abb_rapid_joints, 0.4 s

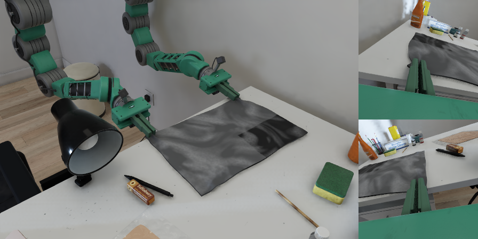R joints -11 -24 46 89 151 39 8, 627 -162 753, 98 0 -20, 0 -100 0, 4. L joints -8 -19 45 84 157 36 4, 656 179 753, 98 -1 -19, -1 -100 0, 5. Torso joints 85. Base. Camera 1179 -544 1290, -61 53 -58, 65 76 0
T_ROB_R: MoveAbsJ [-10.5,-24.1,45.7,88.9,151.5,38.8,7.9], vmax, fine, tool0;
T_ROB_R: g_MoveTo 3.7;
T_ROB_L: MoveAbsJ [-7.6,-18.8,44.9,83.6,157.2,36.5,3.6], vmax, fine, tool0;
T_ROB_L: g_MoveTo 4.6;
Set_torso [85.3];
Set_base [0.0,0.0,0.0];

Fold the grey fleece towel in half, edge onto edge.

T_ROB_R: MoveAbsJ [-10.7,-26.5,46.3,91.2,151.0,40.3,7.3], vmax, fine, tool0;
T_ROB_R: g_MoveTo 0.0;
T_ROB_L: MoveAbsJ [-8.2,-26.0,46.2,90.7,155.2,39.0,4.1], vmax, fine, tool0;
T_ROB_L: g_MoveTo 6.1;
Set_torso [90.1];
